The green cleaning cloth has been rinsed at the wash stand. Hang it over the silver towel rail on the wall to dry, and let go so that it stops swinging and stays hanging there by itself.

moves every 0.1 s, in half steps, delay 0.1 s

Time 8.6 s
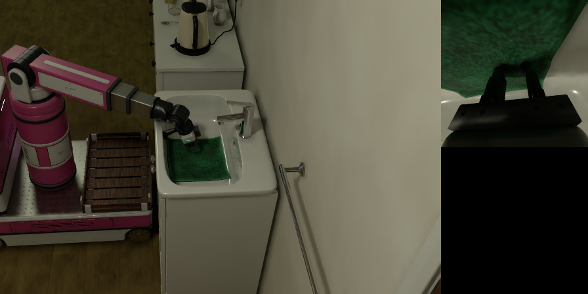C543 R498879650537593506485500599026e456832656

hold
hold
R502506501500500500490
R502506501500500500490
R502506501500500500490
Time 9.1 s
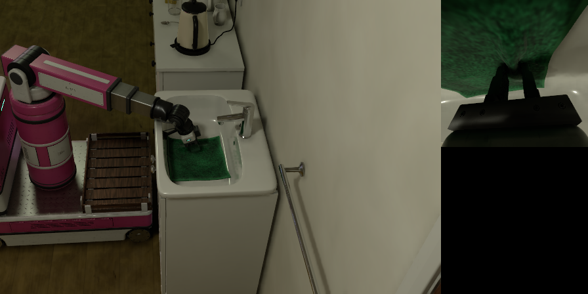C543 R498879650537593506485500599016e456832656

R501506498
R501506498500500500492
R501506498500500500492
R502506501
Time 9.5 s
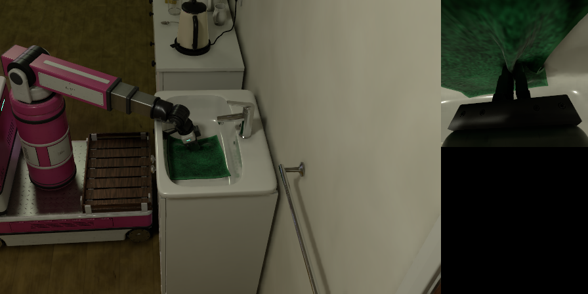C543 R498879650537593506485500599007e456832656

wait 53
R498488499
R494468498501500498500
R488440495501500496500
R482416493500500494500
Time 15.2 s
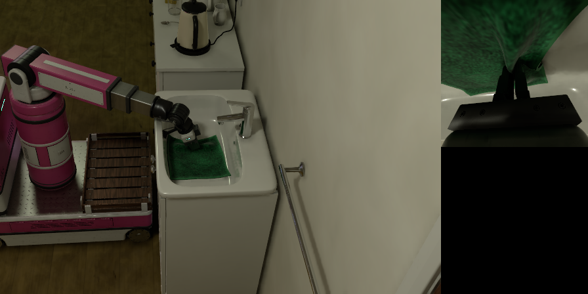C543 R497875650538592506485500599007e454827655

R481402491500500494500
R482400490500500494500
R483396486501498493500
R483394480499498492500
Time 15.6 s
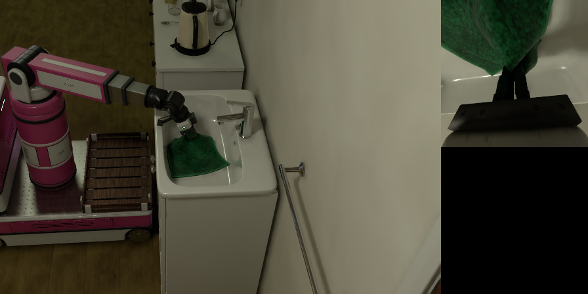C543 R493855648541591506485501599007e449810654

R487390473497496492500
R491388465495496490500
R494386455494494489500
R497384449491494489500
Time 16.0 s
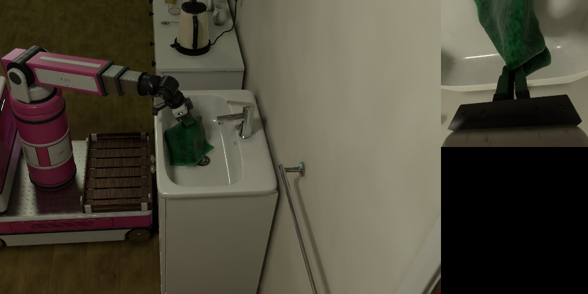C543 R490836643546589505483503598007e445797650

R500382445491494489500
R503382442489492488500
R506384439486490488500
R510386434484488488500
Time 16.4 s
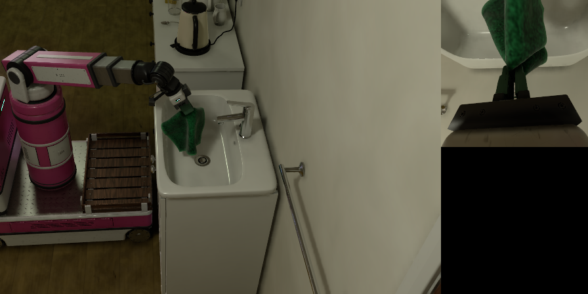C543 R490812632553585502478511597007e443778641

R516388429482486490500
R523392425482484490500
R530398423479480490500
R536402420478478492500
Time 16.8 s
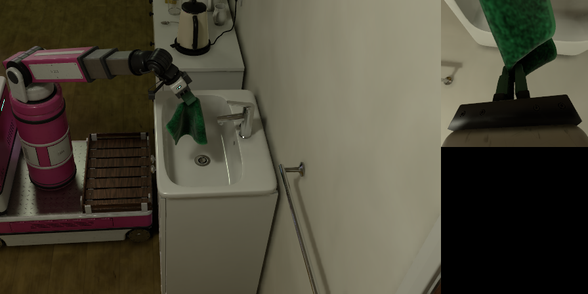C543 R493789617559581498470524592007e444760630

R541408416477476493500
R545412415476474495500
R551420414474472496500
R555424413474472496500
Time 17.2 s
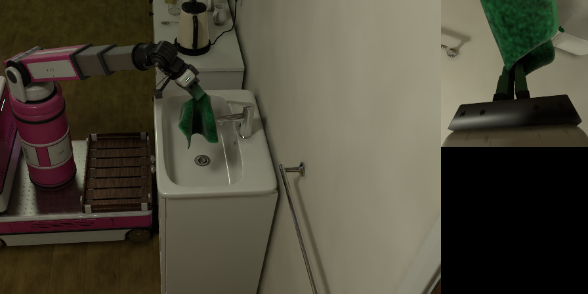C543 R501770600563577496457540581007e451744615

R559426411474470496500
R559426411474468496500
R559428411473468498500
R558430412471470496500
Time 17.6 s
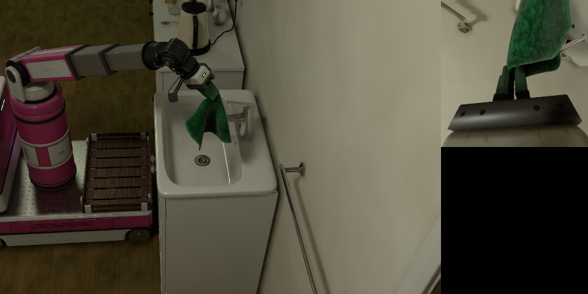C543 R512755581566575496442554561007e462730596

R555436418474472496500
R550442427477476496500
R537454445481482497500
R526468464487488499500
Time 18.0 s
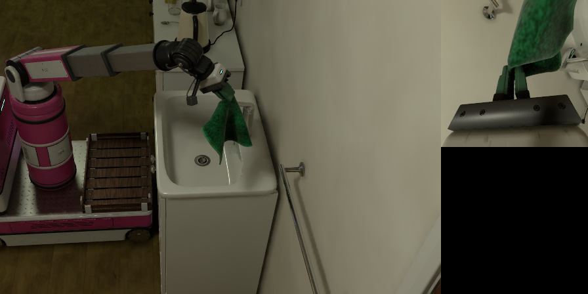C543 R524742563569573497433565537007e473718579

R513484485493492499500
hold
R500498503
hold
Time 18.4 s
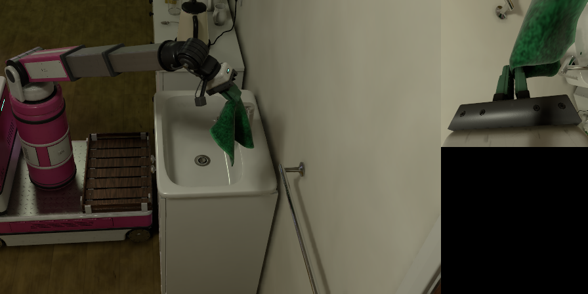C543 R527738558569572497432567529007e476714574

hold
hold
hold
R500496506
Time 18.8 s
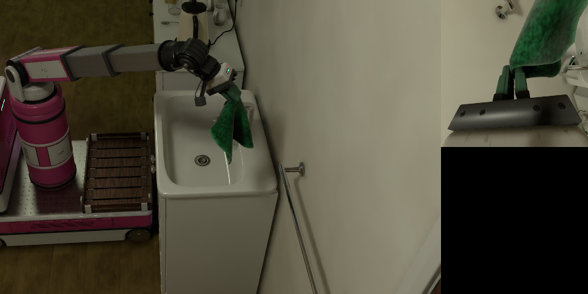C543 R527738558569572497432567529007e476714574

hold
hold
hold
hold
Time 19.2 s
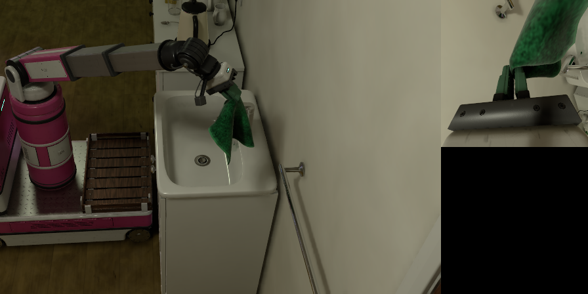C543 R527738559569572497432567529007e476714575

hold
hold
hold
hold
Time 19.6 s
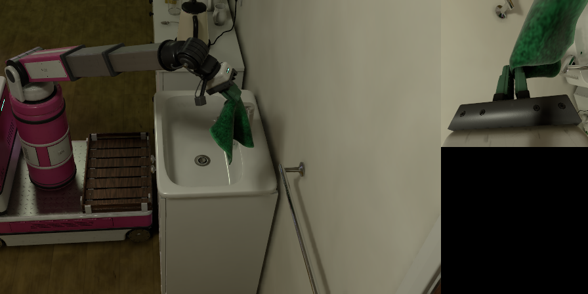C543 R527738559569572497432567529007e476714575

hold
hold
hold
hold
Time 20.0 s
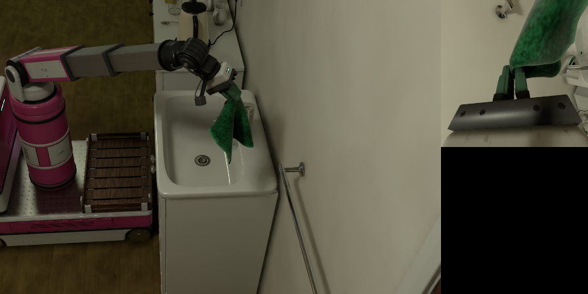C543 R527738559569572497432567529007e476714575

hold
hold
hold
hold
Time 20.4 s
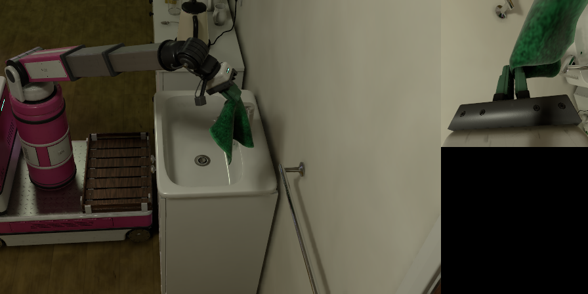C543 R527738559569572497432567529007e476714575

hold
hold
hold
hold
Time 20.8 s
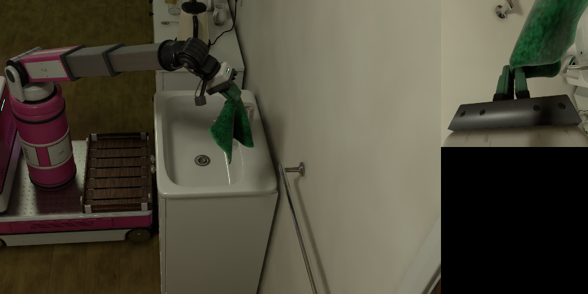C543 R527738559569572497432567529007e476714575

hold
hold
R515492489498496499500
R531486474496492499500
